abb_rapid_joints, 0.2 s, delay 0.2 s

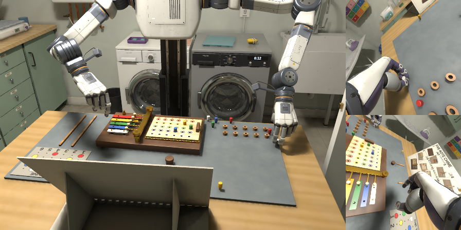R joints 39 41 -38 98 70 -71 -24, 559 -181 1022, 0 1 -100, 54 84 0, 30, tips 15 16 124, 15 77 125, 6 44 74, -10 40 66, -22 39 59. L joints 75 77 -121 98 25 -19 72, 475 446 887, 0 0 -100, -100 3 0, 3, tips 16 -38 124, 24 -55 125, 6 -59 126, -10 -40 61, -21 -39 55. Torso joints 840. Base. Camera 1418 181 1490, -87 -11 -48, -12 99 -2
T_ROB_R: MoveAbsJ [38.9,41.2,-37.7,97.6,69.7,-70.8,-23.8], vmax, fine, tool0;
T_ROB_R: g_MoveTo 29.9;
T_ROB_R: Set_thumb [15.4,15.7,123.8];
T_ROB_R: Set_index [15.1,77.5,125.1];
T_ROB_R: Set_middle [6.4,43.7,74.0];
T_ROB_R: Set_ring [-9.7,40.0,66.0];
T_ROB_R: Set_little [-21.6,38.9,59.3];
T_ROB_L: MoveAbsJ [75.1,76.7,-120.6,98.0,25.1,-19.3,71.9], vmax, fine, tool0;
T_ROB_L: g_MoveTo 3.4;
T_ROB_L: Set_thumb [15.6,-38.4,124.2];
T_ROB_L: Set_index [24.0,-54.5,125.3];
T_ROB_L: Set_middle [5.7,-59.0,125.6];
T_ROB_L: Set_ring [-9.8,-40.4,61.2];
T_ROB_L: Set_little [-20.7,-39.5,55.3];
Set_torso [839.7];
Set_base [0.0,0.0,0.0];

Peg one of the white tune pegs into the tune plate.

T_ROB_R: g_MoveTo 29.5;
T_ROB_R: Set_thumb [15.8,15.7,123.9];
T_ROB_R: Set_middle [6.5,43.4,73.3];
T_ROB_R: Set_ring [-9.8,40.2,65.9];
T_ROB_R: Set_little [-21.4,39.3,59.2];
T_ROB_L: MoveAbsJ [75.6,77.0,-120.8,98.4,25.6,-19.3,71.2], vmax, fine, tool0;
T_ROB_L: g_MoveTo 0.0;
T_ROB_L: Set_thumb [16.1,-46.8,121.5];
T_ROB_L: Set_index [23.0,-51.0,124.2];
T_ROB_L: Set_middle [5.5,-52.5,122.5];
T_ROB_L: Set_ring [-9.7,-42.1,56.2];
T_ROB_L: Set_little [-21.3,-41.5,50.9];
Set_base [0.0,-0.1,0.0];
